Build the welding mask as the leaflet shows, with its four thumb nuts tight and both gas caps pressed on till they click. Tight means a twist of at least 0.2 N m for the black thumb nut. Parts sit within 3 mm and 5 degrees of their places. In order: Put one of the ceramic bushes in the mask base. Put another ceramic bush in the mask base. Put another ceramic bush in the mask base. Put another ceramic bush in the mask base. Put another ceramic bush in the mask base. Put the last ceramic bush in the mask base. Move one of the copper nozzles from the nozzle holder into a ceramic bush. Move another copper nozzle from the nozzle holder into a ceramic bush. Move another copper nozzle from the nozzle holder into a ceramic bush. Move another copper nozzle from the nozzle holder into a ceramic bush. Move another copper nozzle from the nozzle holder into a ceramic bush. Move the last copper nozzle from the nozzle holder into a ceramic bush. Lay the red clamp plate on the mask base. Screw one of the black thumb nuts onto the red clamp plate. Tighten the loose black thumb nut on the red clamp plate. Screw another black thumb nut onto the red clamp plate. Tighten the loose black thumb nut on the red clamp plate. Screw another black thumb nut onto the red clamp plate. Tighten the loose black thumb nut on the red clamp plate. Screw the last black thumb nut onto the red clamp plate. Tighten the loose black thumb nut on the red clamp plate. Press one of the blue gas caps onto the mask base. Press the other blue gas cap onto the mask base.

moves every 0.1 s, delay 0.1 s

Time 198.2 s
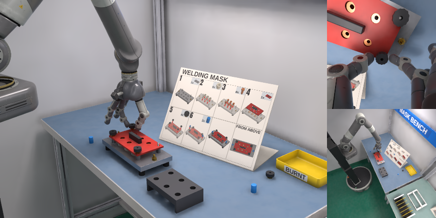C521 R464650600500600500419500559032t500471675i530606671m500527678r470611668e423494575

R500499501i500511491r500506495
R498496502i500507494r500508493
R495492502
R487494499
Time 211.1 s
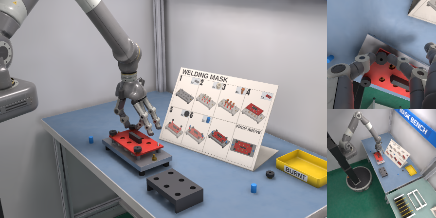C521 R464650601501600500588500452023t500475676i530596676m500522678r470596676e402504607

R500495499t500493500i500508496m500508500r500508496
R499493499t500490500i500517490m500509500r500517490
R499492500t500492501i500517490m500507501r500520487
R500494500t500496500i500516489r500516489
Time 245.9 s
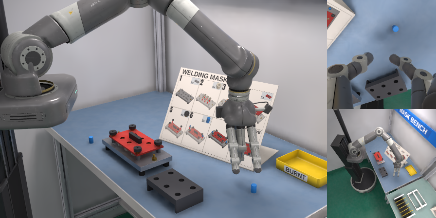C521 R551644520499600500507500400033t500471676i530625657m500527678r470624657e479525565

R521532485500498499500
R509528494
R502516499500499498500
R500505501
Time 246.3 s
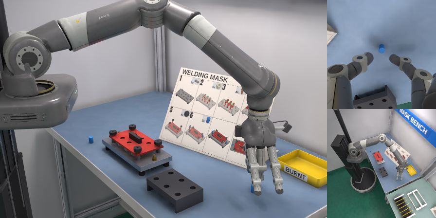C521 R561657513499600500509500400033t500471676i530625657m500527678r470624657e488538556

hold
hold
R500500500
hold
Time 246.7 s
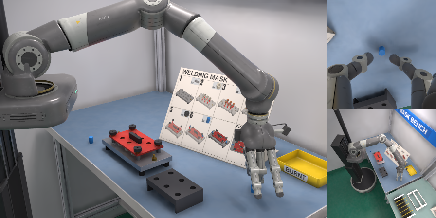C521 R561658513500600500510500400033t500471676i530625657m500527678r470624657e488538556

R500501500
hold
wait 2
R500511499t500505500m500496500
R501521498
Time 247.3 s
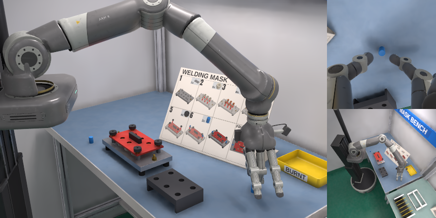C521 R561658513500600500510500400033t500471676i530625657m500527678r470624657e488539556

R501519498t500505500m500496500
R501511500t500505500m500496500
Rt500505500m500496500
Rt500505500m500496500
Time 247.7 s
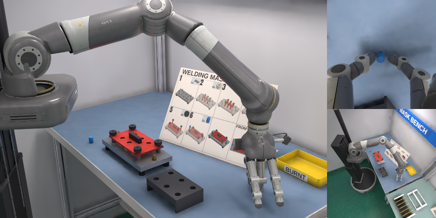C521 R561666513500600500510500400023t500476676i530625657m500523678r470624657e490544555

R500500500t500505500m500496500
Rt500505500m500496500
Rt500505500m500496500
Rt500504498i500499501m500493497r500499501
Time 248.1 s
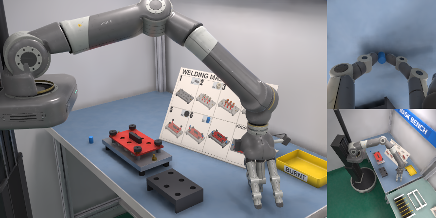C521 R561666513500600500510500400014t500481676i530625657m500519678r470624657e490544555

R500497500500499500500t500514493i500495504m500476489r500494505
R499485500500494500500t500524487i500493506m500462479r500493506
R496471502500486500500t500527486i500493506m500460477r500492506
R485463508500477499500i500492506m500460477r500492506e486461508
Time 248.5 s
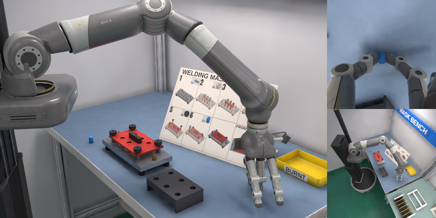C521 R561663513500600500514500401010t500483675i530621660m500517677r470620661e489541555

R473462514500471499500i500492506r500492506
R462471521500468499500i500492506r500492505
R456482525500467500500i500492505r500492505
R453491527500467500500i500492505r500492505
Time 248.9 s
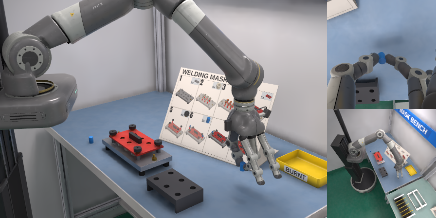C521 R550648518503600501553499415009t500484675i530612667m500516677r470611668e480520558

R452496527500467500500i500493504r500492505
R451499527500468500500i500493504r500492505
R451500526499468499500i500494503r500493504
R452500527499467499500e475473496
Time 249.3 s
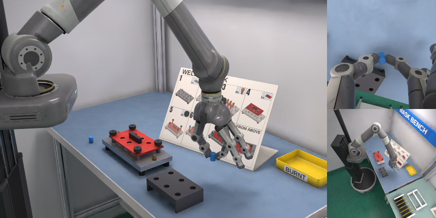C521 R529646529504600502587497451009t500484675i530603672m500516677r470601673e468502557

R452500527499467500500i500496502
R451500527499468499500i500496502
R452500526499468499500
R452500526499468499500
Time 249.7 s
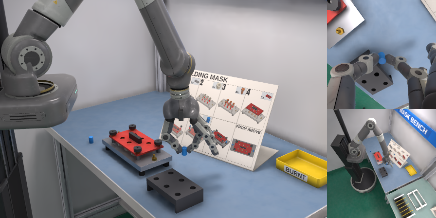C521 R507646540506600503600494501009t500484675i530598675m500516677r470597676e457490553

R454502525499469499500
R465508519499475499500
R478512512500483500500
R490510506500491501500
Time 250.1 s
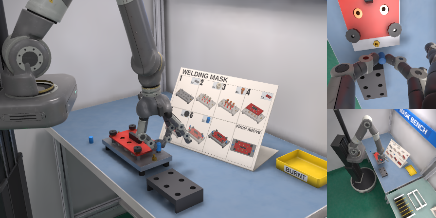C521 R487647549508600503589492545009t500484675i530596676m500516677r470597676e451484548

hold
hold
hold
hold
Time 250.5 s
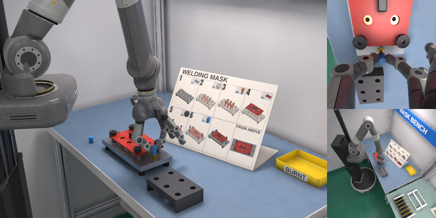C521 R484650551507600504585492552009t500484675i530596676m500516677r470597676e453486547

R500503500500500499500
R499505501499500498500
R499506500
R499507501
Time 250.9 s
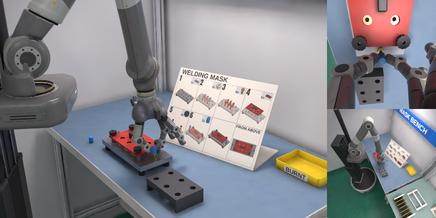C521 R484651551508600503585491552009t500484675i530596676m500516677r470597676e454486546

R500507500
R501506500
R500503500
hold
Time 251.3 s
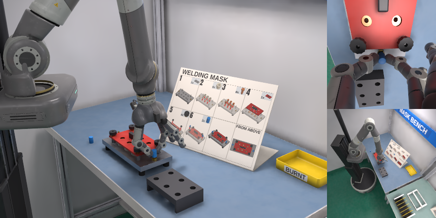C521 R484654551508600503585491552009t500484675i530596676m500516677r470597676e458488545

hold
R500503500
R500505500
R500506500
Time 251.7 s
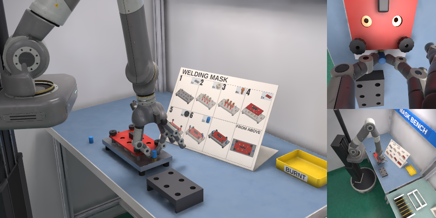C521 R484654551508600503585491552009t500484674i530596676m500516677r470597676e458489544

R500508500
hold
hold
R501507500
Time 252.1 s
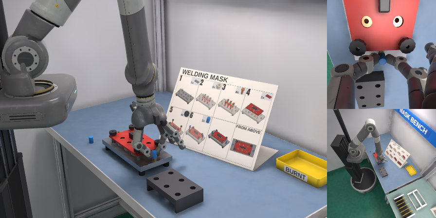C521 R484655551509600503585491552009t500484674i530596676m500517677r470597676e459489544

R501506500
R501503500
R501499500
R501497500
R500496500
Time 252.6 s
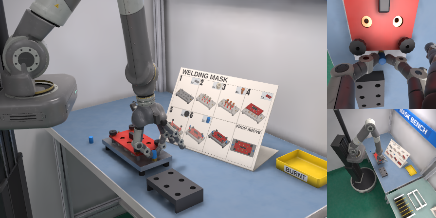C521 R484655551508600503585491552009t500484674i530596676m500516677r470597676e459489544

hold
hold
R500498499t500520491i500499500m500469484
R500500499t500507497m500489496
Rt500499500i500501500m500501500
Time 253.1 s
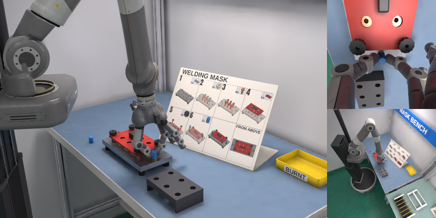C521 R484654551508600503585491552009t500484675i530596676m500516677r470597676e458489544

Rt500498500i500501500m500502500
Rt500497500m500503500
Rt500496500m500503500
Rt500490500i500514492m500509500r500513492
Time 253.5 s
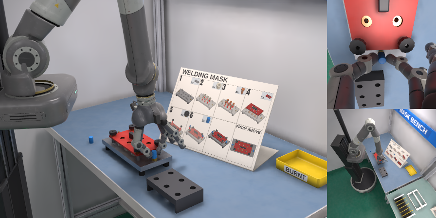C521 R484654551508600503585491552015t500481675i530596676m500519678r470597676e458489544

R500496501i500520487m500507500r500517490
R499483502t500493501i500520487r500516490
R496472506i500516489r500516489
R490471517500500501500i500510492r500512491
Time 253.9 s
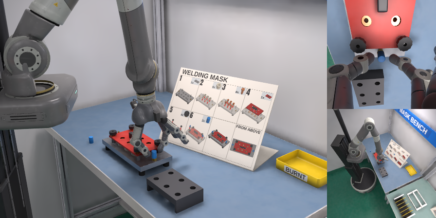C521 R484651551508600503585491552031t500472675i530613666m500527678r470612667e455486546

R485474527t500499500i500506495e460484526
R481482537499500502500i500504497r500504496e466489523
R477491543r500502498e474495521
R474497546499500501500r500503497e477499524
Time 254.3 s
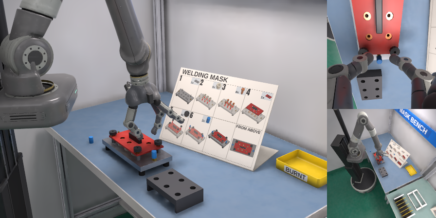C521 R478640562507600503585492552033t500471676i530623658m500527678r470622659e437479555

R472499546499500502500r500505496e477501526
R469500544
R466500542500500501500r500503497
R463500539500500501500
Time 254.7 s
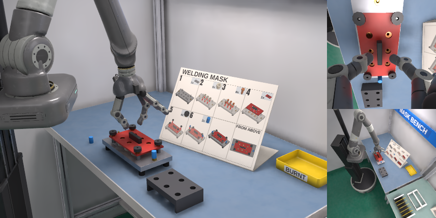C521 R464639582505600501585495552033t500471676i530625657m500527678r470624657e426479565

R460500536500500502500
R457500532
R455501529500500502500
R454505527
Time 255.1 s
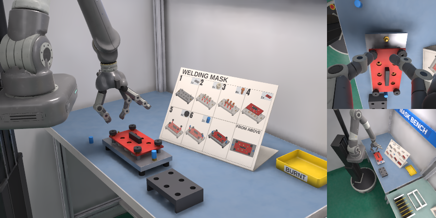C521 R446639597504600501586496551033t500471676i530625657m500527678r470625656e412479572

R455511526
R462523522500500502500
R470535517
R482537510501500502500
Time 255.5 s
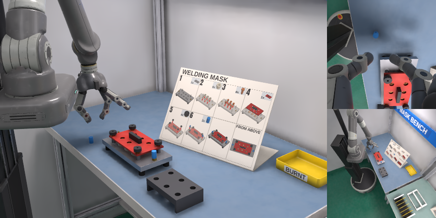C521 R426645607502600500586498551033t500471676i530625657m500527678r470625656e403483580

R493532504
R499519501501500501500
R500507499
hold
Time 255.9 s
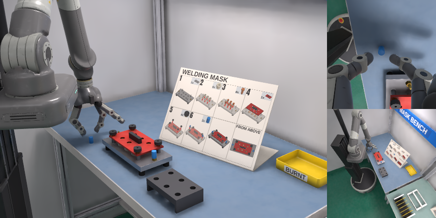C521 R421658610501600500586500551033t500471676i530625657m500527678r470625656e408493592

hold
hold
hold
R501511500t500504500m500496500
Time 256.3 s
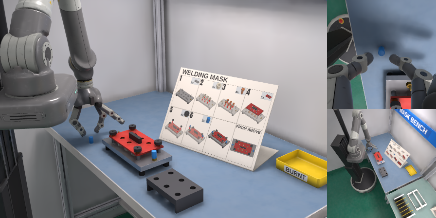C521 R421658610500600500586500551033t500471676i530625657m500527678r470625656e409493592

R501521501
R501519501t500504500
R500511501t500504500m500496500
R500504499t500504500m500496500
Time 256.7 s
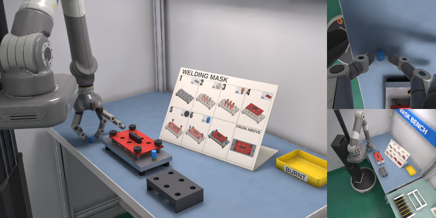C521 R421665610500600500586500551026t500474676i530625657m500524678r470625656e413498596

R500501499t500504500m500496500
Rt500504500m500496500
Rt500504500m500496500
Rt500504500m500496500
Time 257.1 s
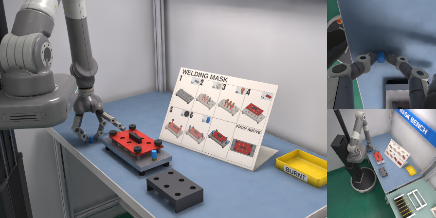C521 R421666610500600500586500551018t500478676i530625657m500519678r470625656e415499597

Rt500504500m500496500
R500498500t500505498i500499501m500492497r500498501
R500487500t500515494i500496504m500476489r500493506
R502474499t500525487i500493506m500462478r500493506
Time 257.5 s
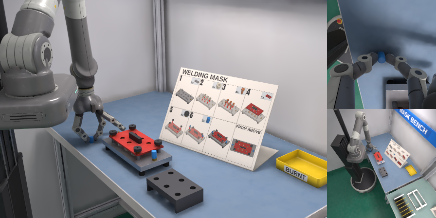C521 R421666610500600500586500551013t500481676i530625657m500517678r470624657e415499597

R508463496501500499500t500526486i500492507m500460476r500492506
R517460494501500498500t500527487i500492506m500460477r500492506
R529468489501500497500i500492506r500492506
R539480486501499497500i500492506r500492505
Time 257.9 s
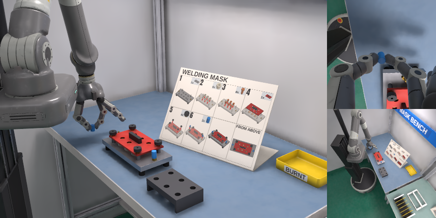C521 R425651609502600502586498551009t500483675i530617664m500515677r470615664e408487585

R545492484i500492505r500492505
R545499484500500498500r500492505
R534507488501500498500i500497502r500492505
R520513493501500498500i500495503r500492504
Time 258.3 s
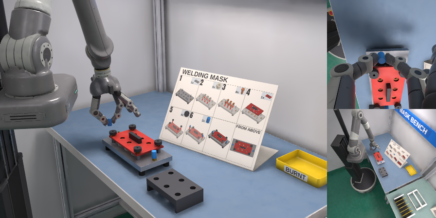C521 R444646603505600503585494552009t500483675i530606671m500515677r470606670e417484578

R509510496r500492504
Ri500497501r500494503
Ri500498501r500496502
Ri500498501
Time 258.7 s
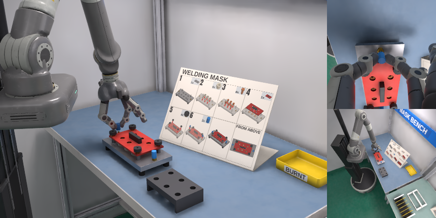C521 R449650602506600504585492552009t500483675i530602674m500515677r470597675e423486579

Ri500496502
hold
R500500500
R501503501499500499500
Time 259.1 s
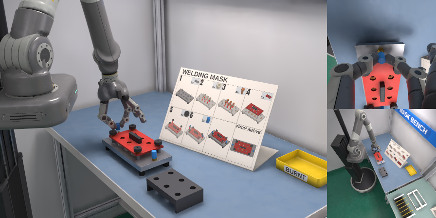C521 R449650601506600504585492552009t500483675i530599675m500515677r470595676e423486579

R501505501i500498501
R500506501499500499500
R501506500
R500507500
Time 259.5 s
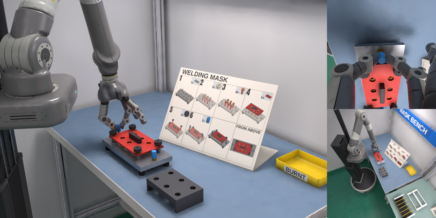C521 R449652602508600503585492552009t500483675i530597676m500515677r470595676e422488582

R500506500
R500503500
R500501500
hold
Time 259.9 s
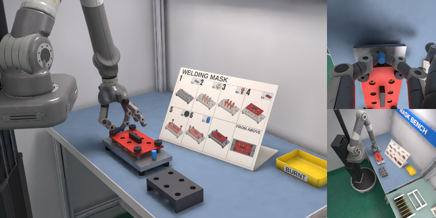C521 R450654602508600503585492552009t500483675i530597676m500515677r470595676e424489584

hold
hold
R500502500
R500505500
R500507500
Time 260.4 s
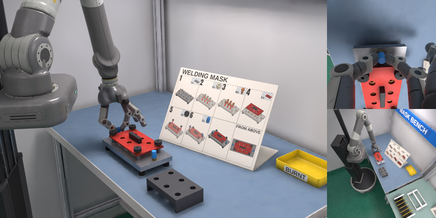C521 R449654602508600503585492552009t500483675i530597676m500515677r470595676e425490584

R500508500
R501507500
hold
hold
hold
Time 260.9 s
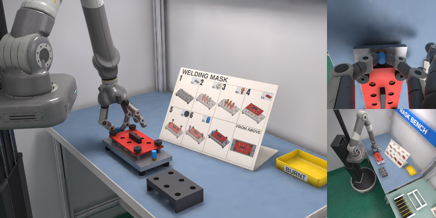C521 R449655602508600503585491552009t500483674i530597676m500516677r470595676e425490584

R501503500
R501499500
R500498500
R500496500
hold
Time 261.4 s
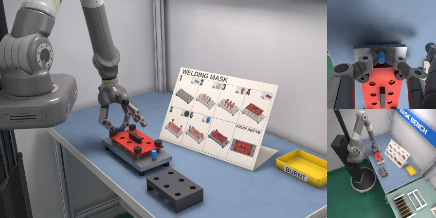C521 R449655602508600503585492552009t500483675i530597676m500515677r470595676e425490584

hold
R500499500t500521491m500469484
R500500500t500507498m500489496
R500500500t500499500m500501500
Rt500498500m500502500
Rt500497500m500503500
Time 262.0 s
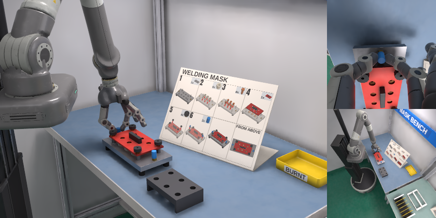C521 R450654602508600503585492552012t500481676i530597676m500516678r470595676e425490584

Rt500496500m500503500
Rt500490500i500514492m500510500r500514492
R500494500i500516490m500508500r500517491
R500482500t500485500i500516490m500515500r500517490
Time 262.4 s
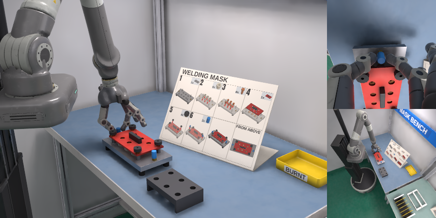C521 R450654602508600503585492552021t500476676i530599675m500521678r470597675e425490584

R500469500500499502500t500481500i500515489m500519500r500515490e473480484
R500458499499499503500t500482500i500512491m500518500r500513490e467476477
R500453500498500503500t500488500i500509493r500510492
R501452500498500504500i500505496r500506495
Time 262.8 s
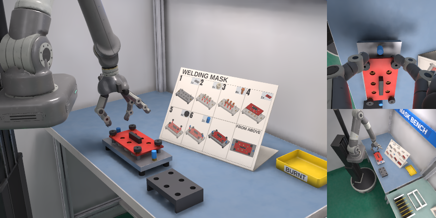C521 R450642602506600503585494552058t500458676i530619662m500540678r470618662e415482576

R501456500498500504500i500503498
R501462500498500503500
R500474500498500502500
R500489500i500501499
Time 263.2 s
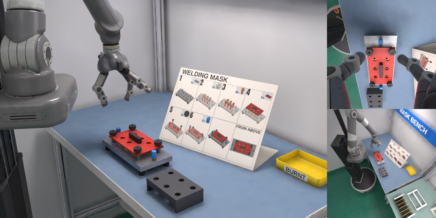C521 R450622602501600501585499552069t500453676i530624658m500545678r470624657e407473561

hold
hold
hold
hold
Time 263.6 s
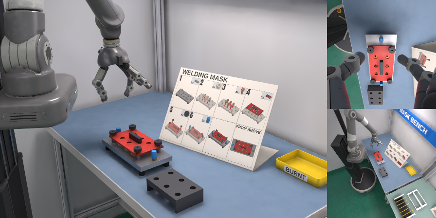C521 R450620602500600500585500552069t500453676i530623659m500545678r470624657e407472559

R499500500
hold
hold
hold
